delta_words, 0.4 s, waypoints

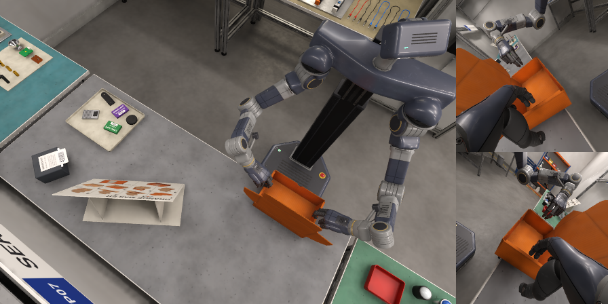R 197 1077 385, 7 100 -5, 83 -9 -55, 60, tips 15 9 124, 23 84 125, 6 84 126, -10 40 66, -21 40 59. L 461 1076 208, -8 100 4, 84 9 -54, 60, tips 15 -9 125, 24 -84 125, 7 -84 125, -10 -40 66, -22 -40 59. Base. Camera 1183, 5 90 43, 100 -5 0

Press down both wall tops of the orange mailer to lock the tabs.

R right 1 down 28 away 2 tipaway 0t500500500i500500500m500500500r500500499l500500499 L right 5 down 28 cw 1 open 1t500500500i500500500m500500500r500500500l500500500 B500500500
